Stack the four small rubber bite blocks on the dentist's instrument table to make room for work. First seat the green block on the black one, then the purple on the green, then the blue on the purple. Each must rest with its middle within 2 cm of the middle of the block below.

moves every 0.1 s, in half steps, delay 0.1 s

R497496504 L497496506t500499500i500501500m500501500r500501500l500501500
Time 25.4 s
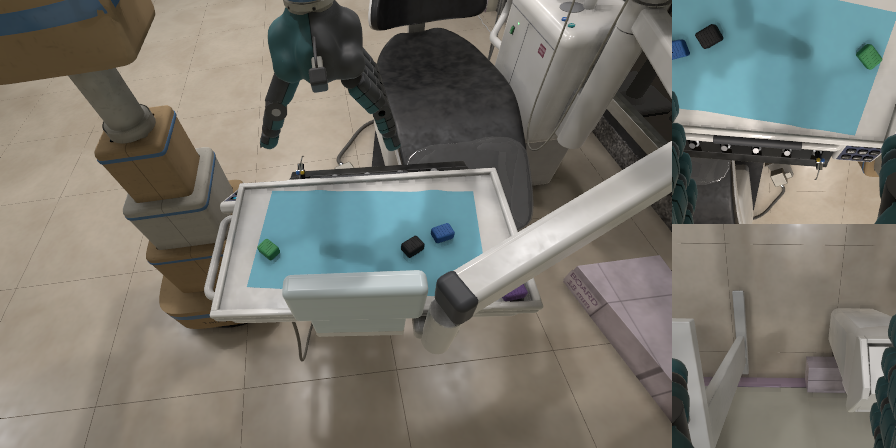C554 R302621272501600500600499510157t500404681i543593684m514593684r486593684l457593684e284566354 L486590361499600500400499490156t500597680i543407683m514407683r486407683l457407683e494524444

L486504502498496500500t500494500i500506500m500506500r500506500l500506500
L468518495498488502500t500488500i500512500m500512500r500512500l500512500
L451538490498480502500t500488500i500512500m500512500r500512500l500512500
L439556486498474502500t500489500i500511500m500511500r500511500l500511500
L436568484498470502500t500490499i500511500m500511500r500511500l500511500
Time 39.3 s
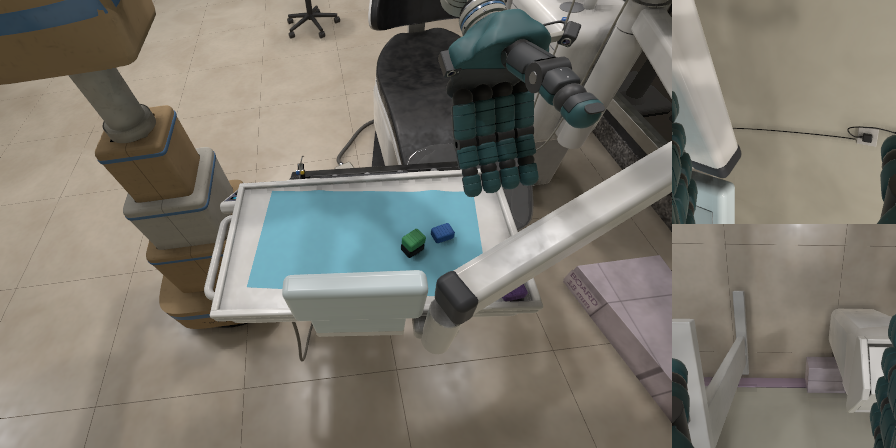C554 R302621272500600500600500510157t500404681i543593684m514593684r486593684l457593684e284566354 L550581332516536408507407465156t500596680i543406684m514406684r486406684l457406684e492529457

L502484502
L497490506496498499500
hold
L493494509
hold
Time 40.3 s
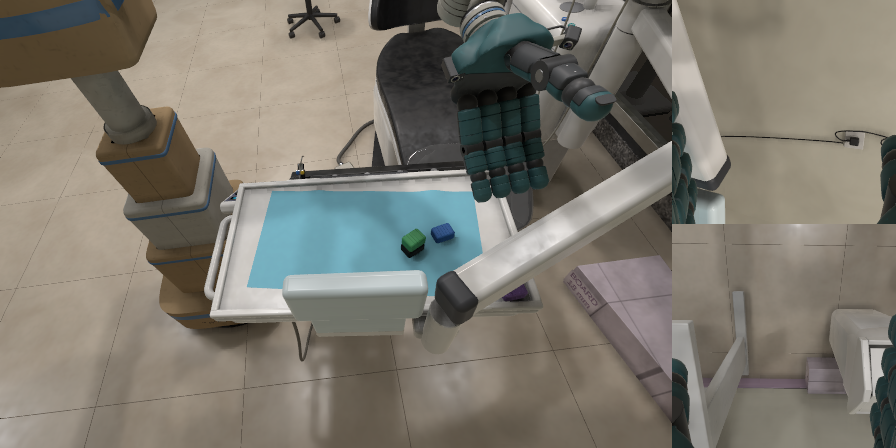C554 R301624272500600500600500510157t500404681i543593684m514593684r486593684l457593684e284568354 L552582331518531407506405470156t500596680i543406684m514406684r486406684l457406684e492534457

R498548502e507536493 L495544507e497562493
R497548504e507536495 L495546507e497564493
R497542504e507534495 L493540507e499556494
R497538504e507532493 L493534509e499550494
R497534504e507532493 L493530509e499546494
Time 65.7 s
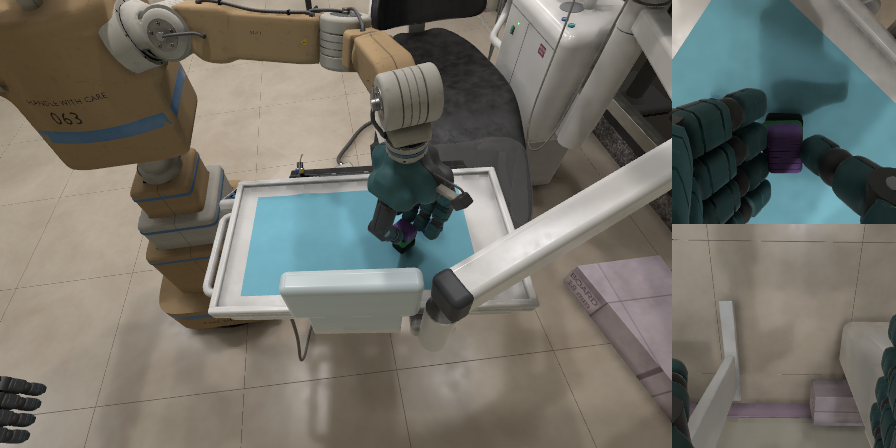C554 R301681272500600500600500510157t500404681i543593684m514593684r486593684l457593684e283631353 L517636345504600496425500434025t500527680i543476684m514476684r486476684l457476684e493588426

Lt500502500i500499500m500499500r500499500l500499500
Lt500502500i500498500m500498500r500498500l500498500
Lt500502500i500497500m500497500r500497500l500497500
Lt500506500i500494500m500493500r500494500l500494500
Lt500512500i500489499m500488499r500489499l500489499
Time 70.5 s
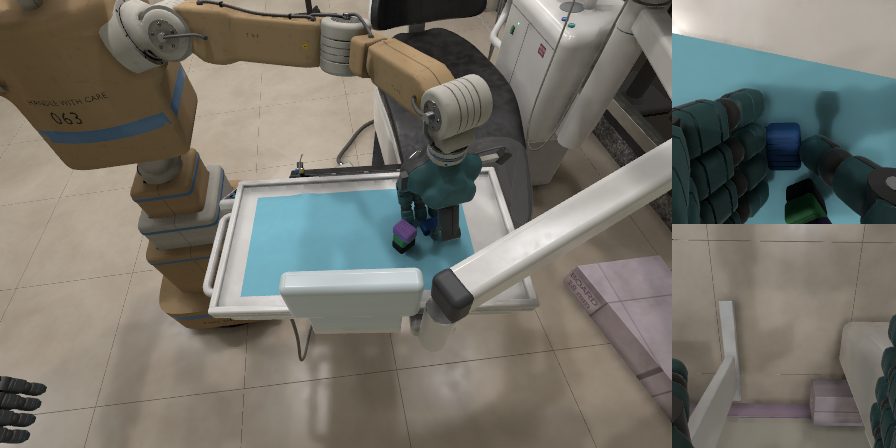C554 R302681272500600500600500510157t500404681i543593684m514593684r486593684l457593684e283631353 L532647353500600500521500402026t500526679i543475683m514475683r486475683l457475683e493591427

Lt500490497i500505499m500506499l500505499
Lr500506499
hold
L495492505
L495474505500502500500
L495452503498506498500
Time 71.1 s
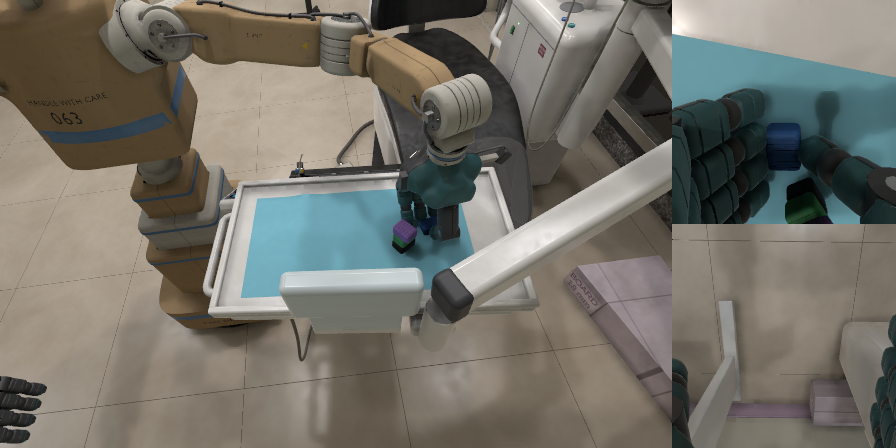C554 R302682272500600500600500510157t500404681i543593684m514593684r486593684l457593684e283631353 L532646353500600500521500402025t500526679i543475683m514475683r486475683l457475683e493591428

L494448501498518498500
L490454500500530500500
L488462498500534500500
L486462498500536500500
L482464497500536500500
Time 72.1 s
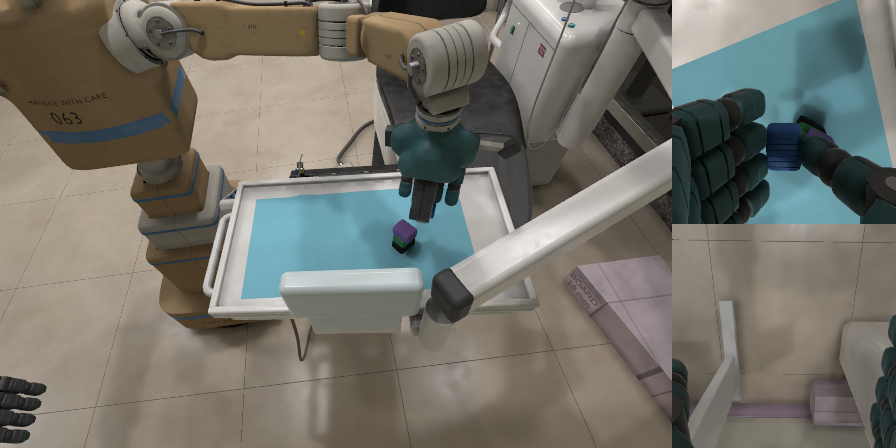C554 R302681272500600500600500510157t500404681i543593684m514593684r486593684l457593684e283631353 L526626350501600499464499407025t500526679i543475683m514475683r486475683l457475683e494583425

L475472492498536500500
L475472492498534500500
L473476490498534500500
L471480489498534500500
L473488490498528500500
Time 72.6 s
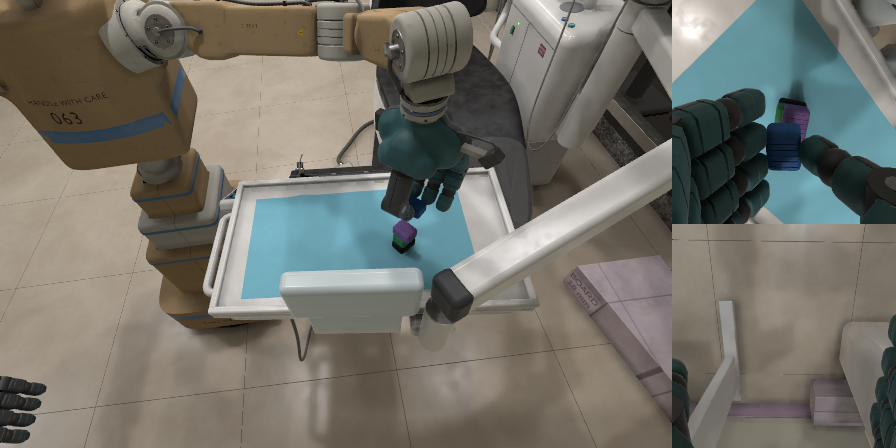C554 R301681272500600500600500510157t500404681i543593684m514593684r486593684l457593684e283631353 L519620346501600497435498424025t500526679i543475683m514475683r486475683l457475683e493582423

L479494493498522500500
L488498498500512500500
hold
hold
hold
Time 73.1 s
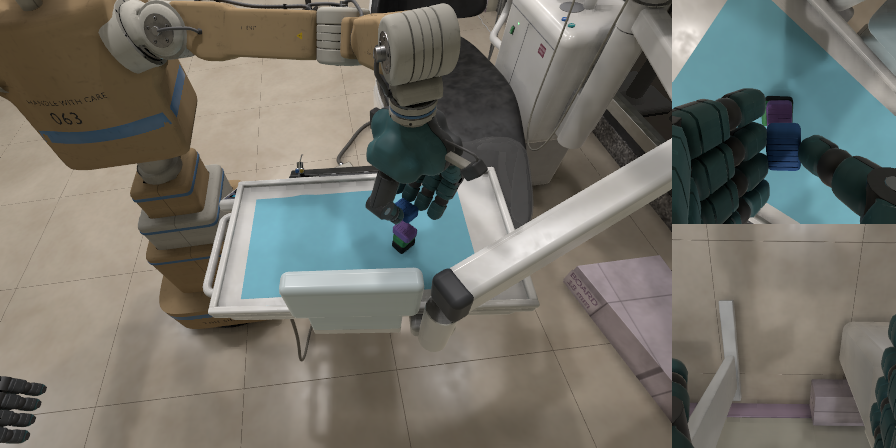C554 R302681272500600500600500510157t500404681i543593684m514593684r486593684l457593684e283631353 L516619344500600497425498433025t500526679i543475683m514475683r486475683l457475683e493583421

L501518506502500500500
L503540507504500501500
L501544506504500501500
L499532504504500499500
L497520504
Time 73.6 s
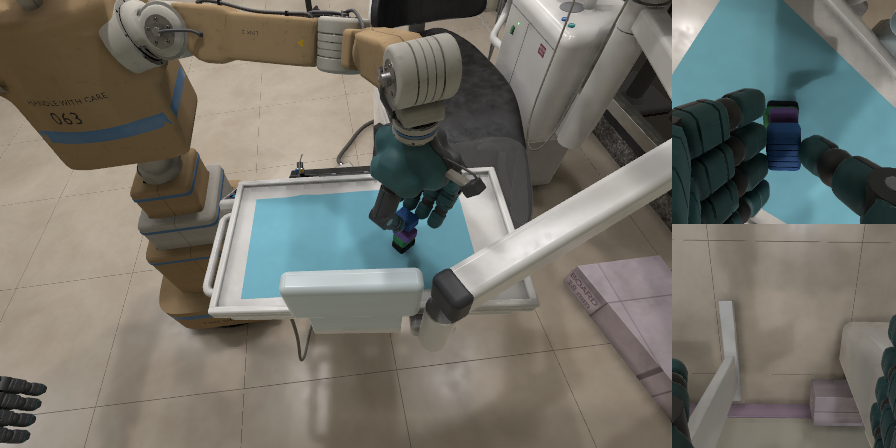C554 R302682272500600500600500510157t500404681i543593684m514593684r486593684l457593684e283631353 L517627344500600500425500433025t500526679i543475683m514475683r486475683l457475683e493587420

L497510504t500491498m500506498r500507498
L497502506
hold
hold
hold
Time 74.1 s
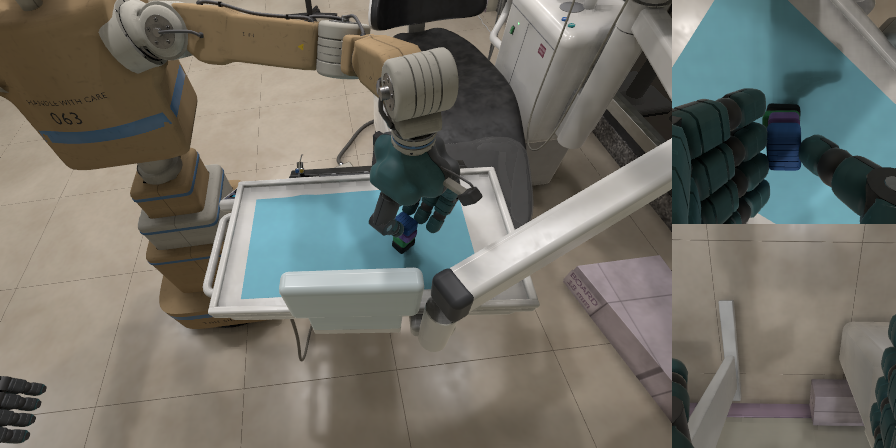C554 R301681272500600500600500510157t500404681i543593684m514593684r486593684l457593684e283631353 L517630344500600500425500433025t500526680i543475683m514475683r486475683l457476683e492589420

Lt500495498i500502499m500503499r500503499l500502499
Lt500500499i500499500m500499500r500499500l500499500
Lt500501500
Lt500502500i500498500m500498500r500498500l500498500
Lt500502500i500498500m500498500r500498500l500498500
Lt500503500i500497500m500497500r500497500l500497500
Lt500510500i500492500m500491500r500492500l500492500
Lt500515500i500487500m500486500r500487500l500487500
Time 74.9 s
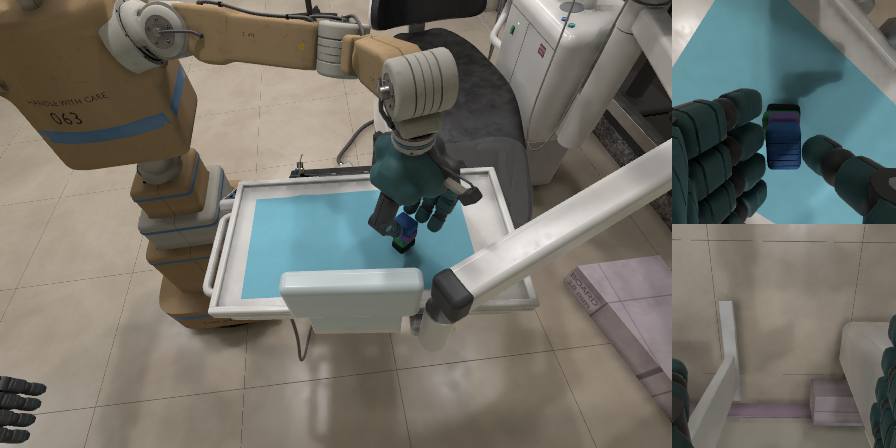C554 R301681272500600500600500510157t500404681i543593684m514593684r486593684l457593684e283631353 L517630344500600500425500433031t500529680i543472683m514472683r486472683l457472683e492589420

Lt500516500i500486500m500486500r500486500l500486500
hold
hold
hold
hold
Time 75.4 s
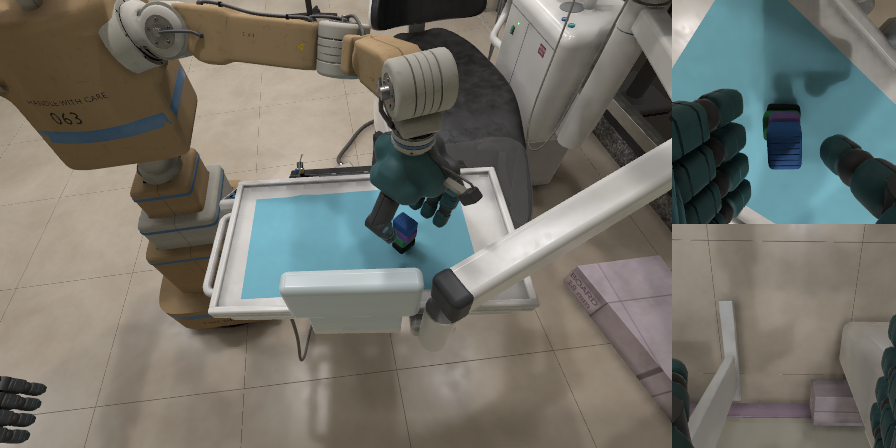C554 R302681272500600500600500510157t500404681i543593684m514593684r486593684l457593684e283631353 L517630344500600500425500433062t500545680i543457683m514457683r486457683l457457683e492589420

hold
L497482504
L497458504496500499500
L487434508494500497500
L467420517494498497500
L446420524
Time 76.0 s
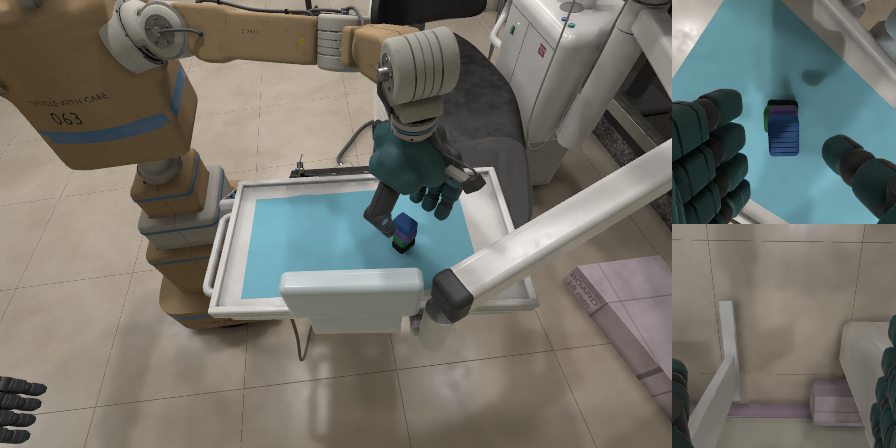C554 R302682272500600500599500510157t500404681i543593684m514593684r486593684l457593684e283631353 L516623344501600498425500433063t500546680i543457683m514457683r486457683l457457683e493584421

L429432529500500500500
L416450533504502503500
L409462536505502505500
L415476535507500505500
L432490532508500503500
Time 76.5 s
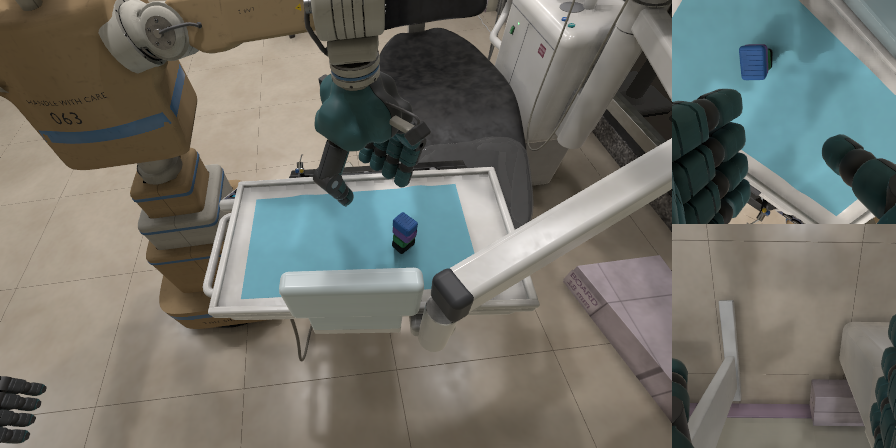C554 R301682272500600500600500510157t500404681i543593684m514593684r486593684l457593684e283631352 L497607351502600499426501433063t500546680i543457683m514457683r486457683l457457683e494569430

L456500523
L480502513
L494498509501500504500
hold
L499498506
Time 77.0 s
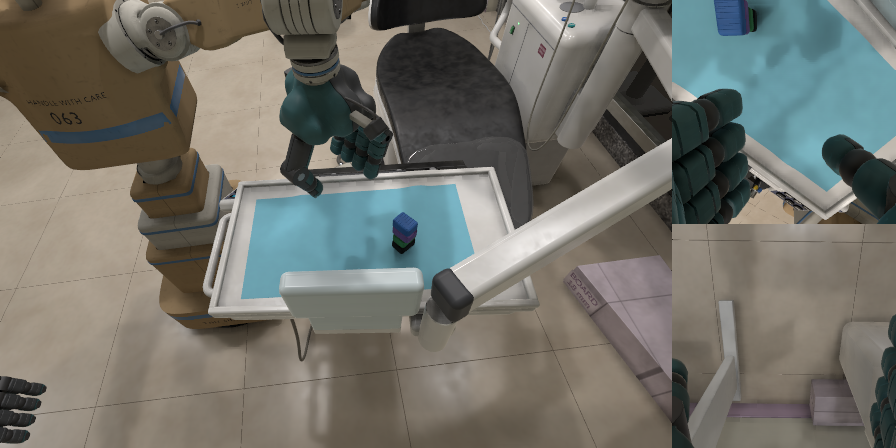C554 R302681272500600500600500510157t500404681i543593684m514593684r486593684l457593684e283631352 L487606355501600503426502433063t500546680i543457683m514457683r486457683l457457683e493566432

hold
hold
hold
hold
hold
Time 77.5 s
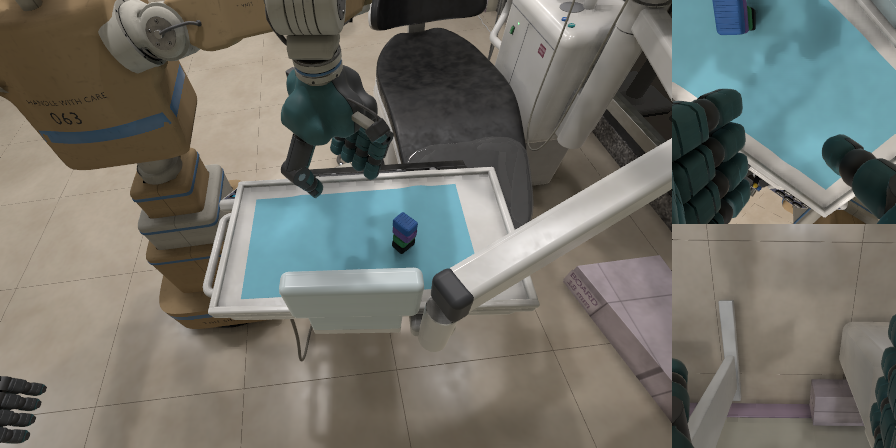C554 R301681272500600500600500510157t500404681i543593684m514593684r486593684l457593684e283631353 L487607354500600503426502433063t500546680i543457683m514457683r486457683l457457683e493567431

hold
hold
hold
hold
hold
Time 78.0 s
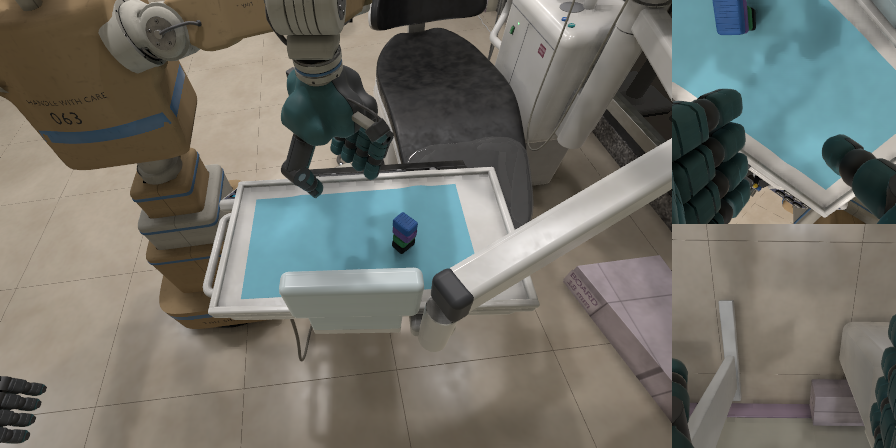C554 R301681272500600500600500510157t500404681i543593684m514593684r486593684l457593684e283631353 L488607354500600503426502433063t500546680i543457683m514457683r486457683l457457683e493567431

done
